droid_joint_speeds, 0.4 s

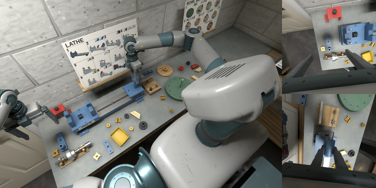R joints 87 28 -91 94 -84 91 -24, 591 -118 178, -18 0 -98, -98 0 18, 33. L joints 82 70 -74 108 90 -98 38, 534 456 248, 0 0 -100, 1 -100 0, 128. Torso joints 811. Base. Camera 48 221 926, 47 -34 -82, -56 -83 1

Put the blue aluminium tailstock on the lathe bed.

[-0.02, 0.00, -0.01, -0.01, -0.02, -0.01, -0.01, 1.00, 0.00, 0.00, 0.00, -0.01, 0.00, 0.00, -0.01, 0.00, 0.000, 0.000, 0.000, 0.000]
